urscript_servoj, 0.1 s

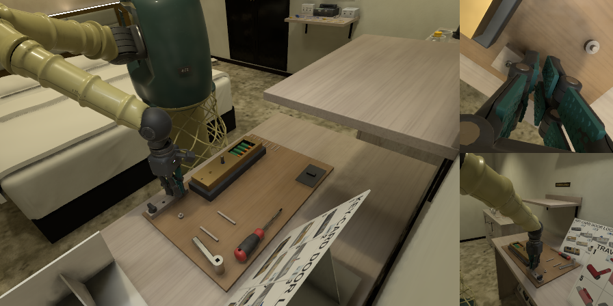R joints 122 40 40 111 -74 -57 10, 697 -223 62, 0 0 -100, 71 -71 0, 8. Torso joints 605. Base. Camera 1304 -265 620, -74 29 -61, 42 90 -9
servoj([2.1336, 0.6917, 0.6904, 1.9318, -1.2886, -0.9863, 0.1780])
rq_move(237)
set_torso([0.605])
set_base([0.000, 0.000, 0.0000])

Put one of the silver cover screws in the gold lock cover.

servoj([2.1384, 0.6934, 0.6974, 1.9341, -1.2842, -0.9955, 0.1180])
rq_move(255)
set_base([0.000, 0.000, -0.0001])
